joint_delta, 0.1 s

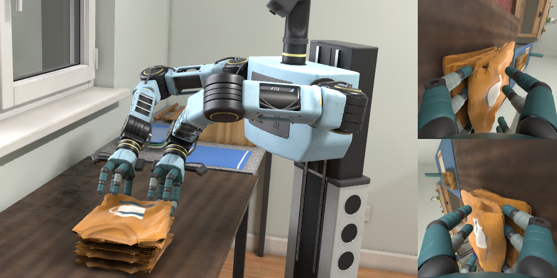R joints 77 53 -99 114 -128 24 28, 524 -47 98, 50 64 -59, -37 -46 -81, 47, tips 18 -32 132, 19 31 131, -19 31 131, -19 -33 131. L joints 98 -12 -118 93 -106 109 156, 425 32 99, 50 63 -59, 36 47 81, 51, tips 18 36 131, 19 -32 131, -19 -32 131, -19 34 131. Torso joints 649. Base. Camera 933 1240 602, -45 -86 -25, -89 45 6

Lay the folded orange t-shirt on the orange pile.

R503516498514504499495510t500497500i500507500m500507500r500498500 L499492504496504505503505t501500500i500495500m500496500r500503500 B500500500
